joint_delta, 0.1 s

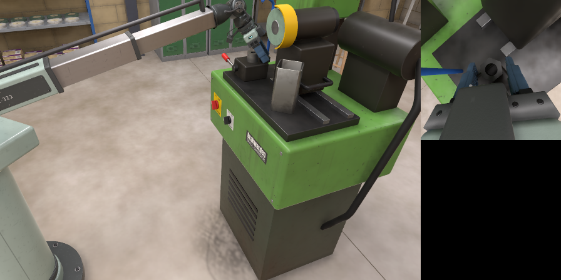R joints -50 102 253 277 -21 -72 37, 825 805 1033, 58 15 -80, 25 -97 0, 52. Camera 1096 -383 1494, -32 74 -59, 92 40 1

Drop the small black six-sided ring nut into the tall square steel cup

R501499500500500502500500
